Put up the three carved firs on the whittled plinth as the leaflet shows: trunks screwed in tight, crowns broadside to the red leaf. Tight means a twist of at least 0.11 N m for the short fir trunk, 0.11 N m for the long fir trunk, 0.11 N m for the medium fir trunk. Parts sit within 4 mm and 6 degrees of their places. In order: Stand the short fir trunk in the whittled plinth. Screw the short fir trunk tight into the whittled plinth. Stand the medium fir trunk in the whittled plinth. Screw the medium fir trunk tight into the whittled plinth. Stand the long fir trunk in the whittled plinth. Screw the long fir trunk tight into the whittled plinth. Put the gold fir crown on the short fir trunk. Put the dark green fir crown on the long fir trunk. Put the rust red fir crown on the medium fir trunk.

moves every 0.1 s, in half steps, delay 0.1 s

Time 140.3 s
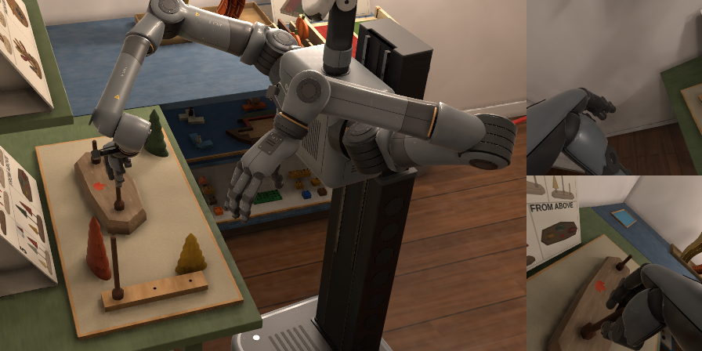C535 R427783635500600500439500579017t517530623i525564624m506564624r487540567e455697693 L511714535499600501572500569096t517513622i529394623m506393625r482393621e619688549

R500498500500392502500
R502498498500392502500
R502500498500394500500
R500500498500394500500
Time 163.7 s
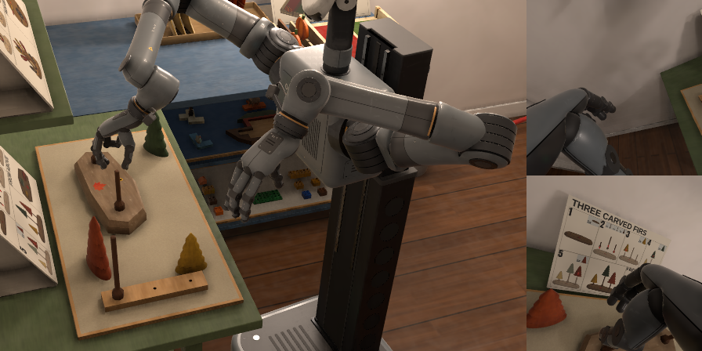C535 R430758614500599490400500505031t516523624i526571625m506570625r487540567e460689705 L511714536499600500572500569096t517513622i529394623m506393625r482393621e619688549

R506490434516468501500e494492442
R506492434512468502500e494498448
R508492432508466502500e496500452
R508494432504464502500
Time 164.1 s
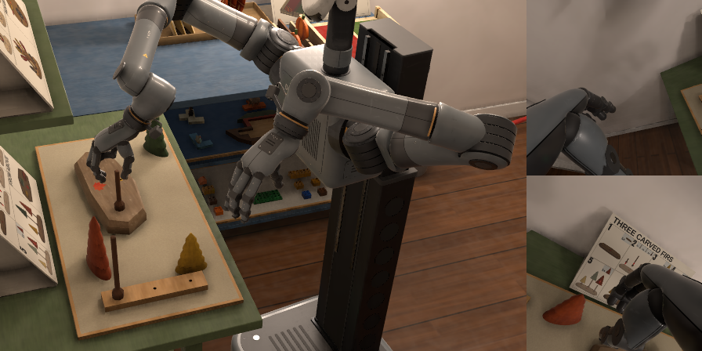C535 R432756600500600500402500480031t516523624i526571625m506570625r487540567e458688693 L511714535499600500572500569096t517513622i529394623m506393625r482393621e619688549

R506494430500462500500
R506494430498464500500
R508494430498464500500
R508494428498462500500
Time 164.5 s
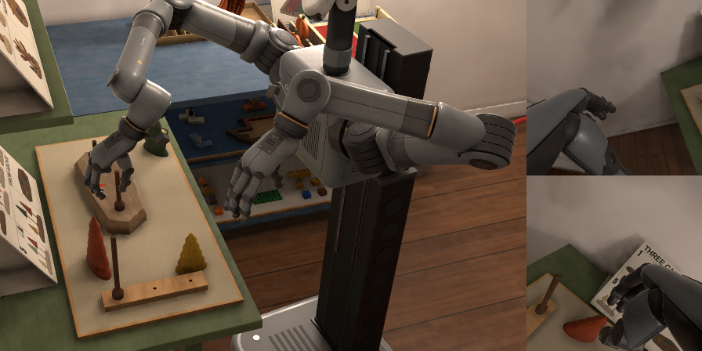C535 R434755584500600501412501453031t516523624i526571625m506570625r487540567e457691684 L511714536499600500572500569096t517513622i529394623m506393625r482393621e619689549

R508496428498464500500
R508498428498464500500
R508500430498464500500
R506506438498468500500
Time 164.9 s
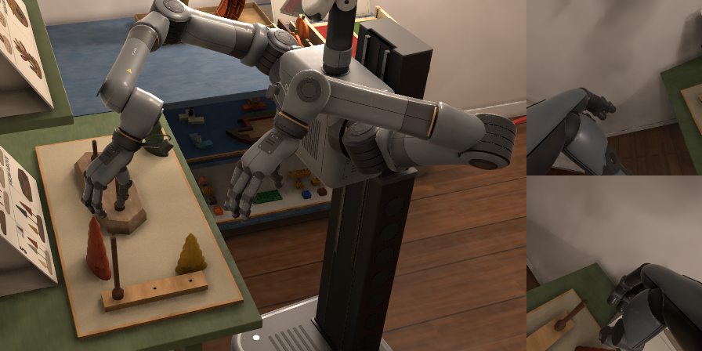C535 R436754568500600501429501430031t516523624i526571625m506570625r487540567e457697674 L511714536499600500572500569096t517513622i529394623m506393625r482393621e619689549

R506510448498472500500
R503514464498484500500
R503514480
R500510494
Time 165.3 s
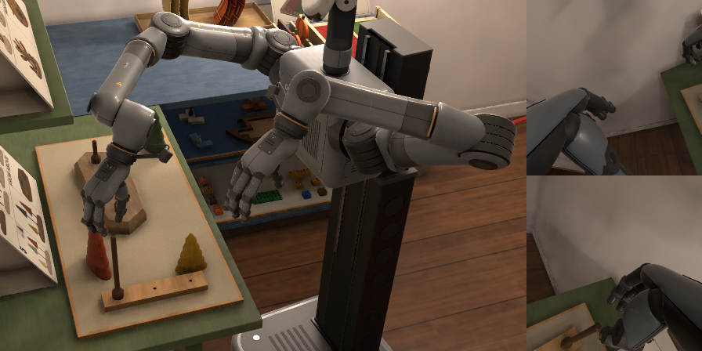C535 R437757560500600501438501421031t516523624i526571625m506570625r487540567e457701667 L511714535499600500572500569096t517513622i529394623m506393625r482393621e619689549

hold
R500500502
hold
R500500502t501505500i500497500m500497500
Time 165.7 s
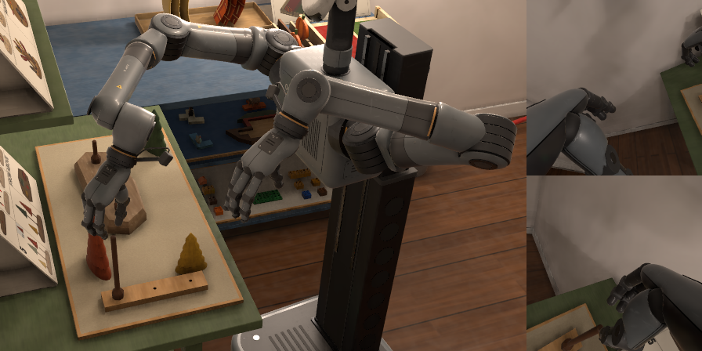C535 R437757560500600501438500421031t516523624i526571625m506570625r487540567e457702667 L511714536499600500572500569096t517513622i529394623m506393625r482393621e619689549

R504512508t501507500i500495500m500495500
R506526514498500500500i499495500m500495500
R504540512t500506500i499495500m500495500
R502552506t500505500i499495500m500495500
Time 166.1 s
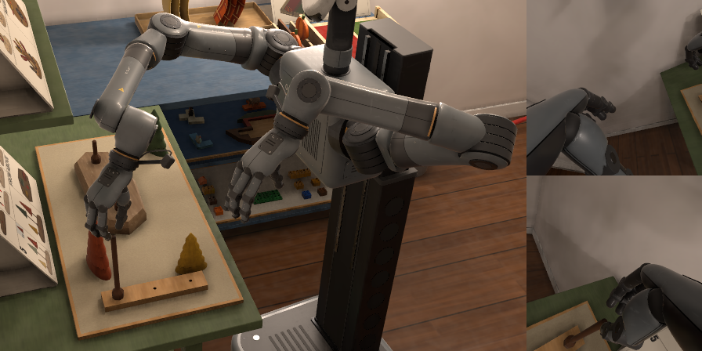C535 R437763562500600500438500421019t517530624i525565625m506565625r487540567e456703670 L511714536499600500572500569096t517513622i529394623m506393625r482393621e619689549

R502558500t500505500i499494500m500495500
R500556498t500505500i499494500m500495500
R500548500t500505500i499494500m500494500
R500536500t500506500i499494500m500494500
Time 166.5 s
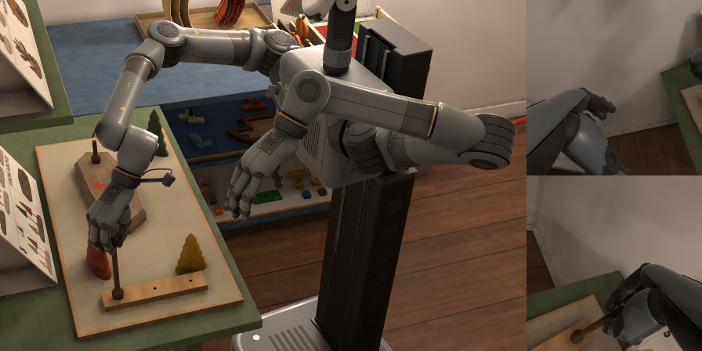C535 R437775562500600500438500421007t517535624i525558625m506559625r487540567e455708668 L511714535499600500572500569096t517513622i529394623m506393625r482393621e619689549

R502524502t500506500i499494500m500494500
R500516502t500505498i500497499m500498499
Rt501512495i500495497m500496497r500500497
Rt502519492i499492496m500494496
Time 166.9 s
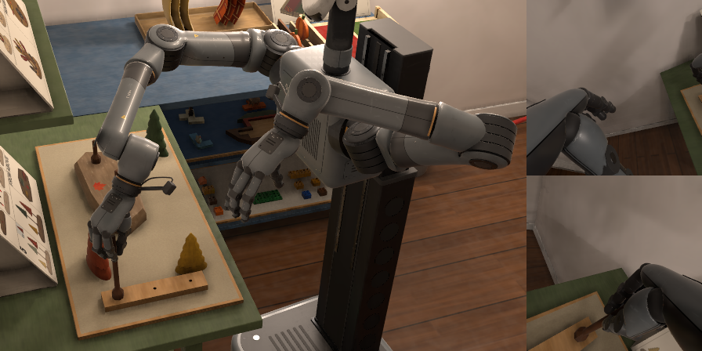C535 R437778562500600500438500421003t517537624i524556625m506556625r487541566e455709668 L511714536499600500572500569096t517513622i529394623m506393625r482393621e619689549

Rt502519492i499491496m500493496r500500497
Rt502518493r500500497
Rr500500497
Rm500492496r500500497
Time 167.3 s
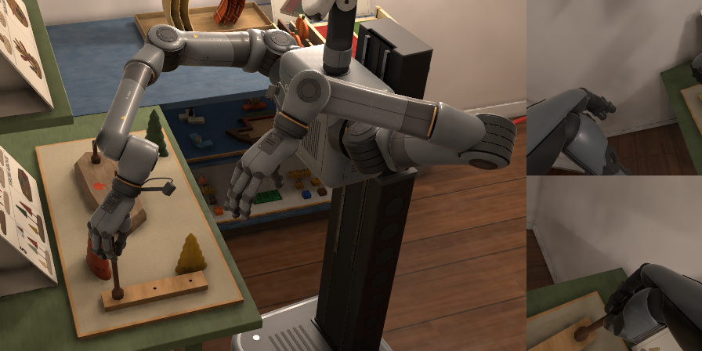C535 R437778562500600500438500421001t517538623i524556625m506557624r487541562e455709668 L511714536499600500572500569096t517513622i529394623m506393625r482393621e619689549

R500496500r500500497
R500490500
R500480500r500501497
R500472500
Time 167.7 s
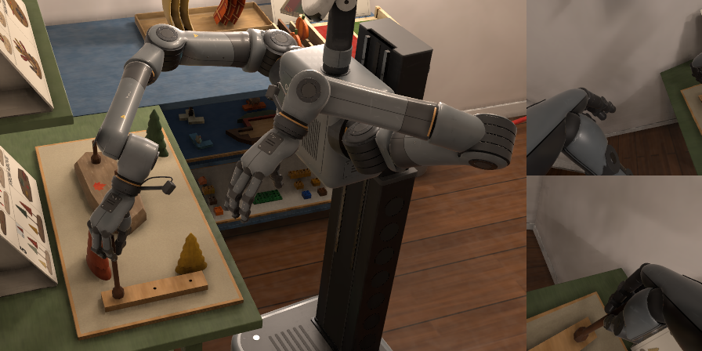C535 R437776562500600500438500421001t517538623i524556625m506556624r487541559e455709668 L511714535500600500572500569096t517513622i529394623m506393625r482393621e619689549

R500464500
R500458502500504500500r500501498
R500448502500506500500
R500438504500506500500
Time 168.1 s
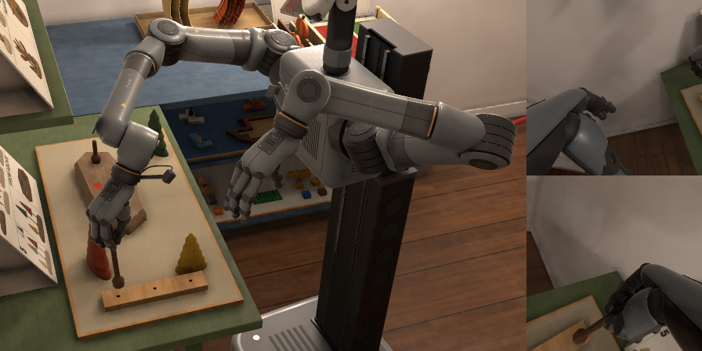C535 R437767562500600499436499423001t517538623i524556625m506556624r487542557e456704669 L511714536499600500572500569096t517513622i529394623m506393625r482393621e619689549

R498428512500506500500e508460512
R495420522500508500500
R493416540502508500500
R488416558502508500500
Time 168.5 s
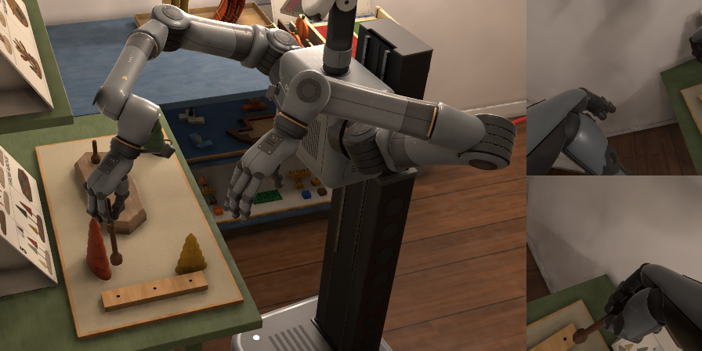C535 R436750567500600500432499427001t517539623i524556625m506556624r486542556e457696674 L511714535499600501572500569096t517513622i529394623m506393625r482393621e619689549

R485428578500510498500
R483444591500510498500
R483462599500510500500
R480478603502510500500
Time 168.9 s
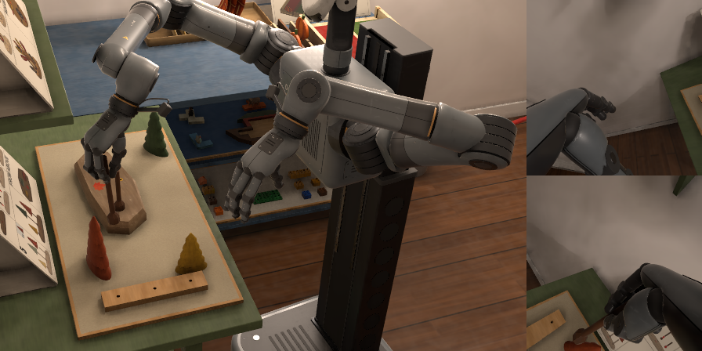C535 R433737586500600499427499432001t517539623i524556625m506556624r486542556e457690692 L511714536499600501572500569096t517513622i529394623m506393625r482393621e619689549

R478486607502510498500
R480490607502510498500
R480492609502510500500e527500593
R480492607502510500500e533502589
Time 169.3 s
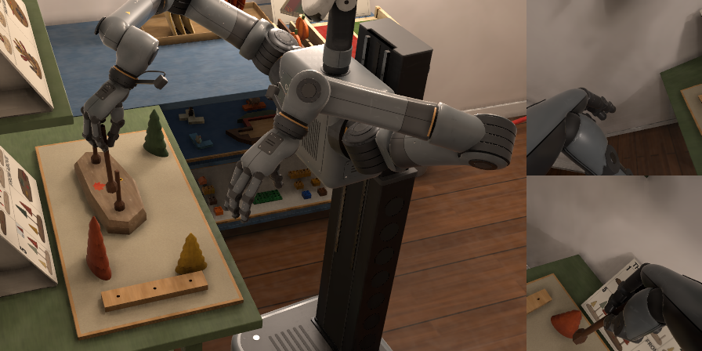C535 R428735609500600499422499438001t517539623i524556625m506556624r486542556e462690713 L511714536499600501572500569096t517513622i529394623m506393625r482393621e619689549

R480492607502510498500e537508585
R480492607502510498500e543510582
R478492607502510500500t503516494i499490496r500501500
R478494607500510500500
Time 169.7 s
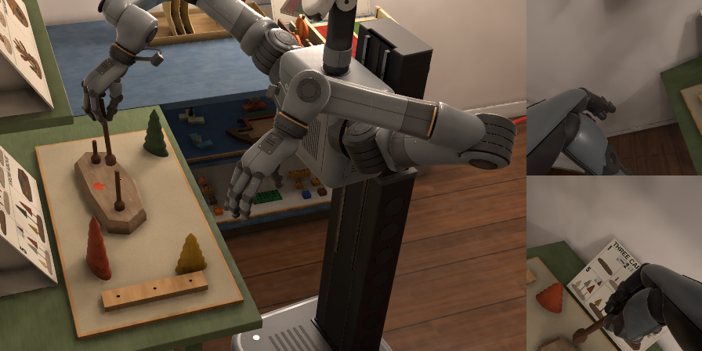C535 R424733633500600499417499444001t517539623i524556625m506556624r486542556e471692732 L511714536499600501572500569096t517513622i529394623m506393625r482393621e619689549

R480504607500510498500
R480518603502510498500
R483540593502510500500
R485558582502510500500
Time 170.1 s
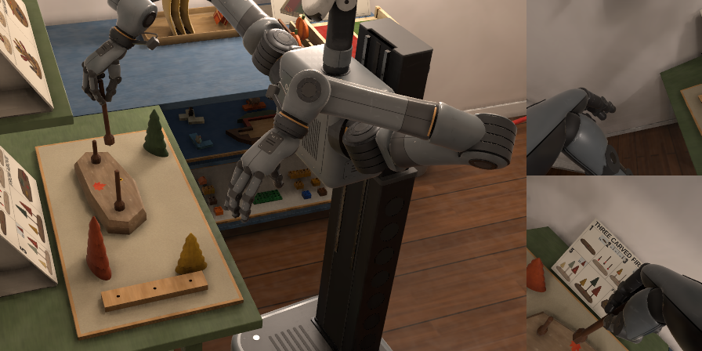C535 R420737655500600499413500450001t517538623i524556624m506556624r486543556e483697746 L511714536499600501572500569096t517513622i529394623m506393625r482393621e619689549

R490570560500510500500
R493576538500508500500
R495572520502508498500
R498564510502506498500t502517494i499491497
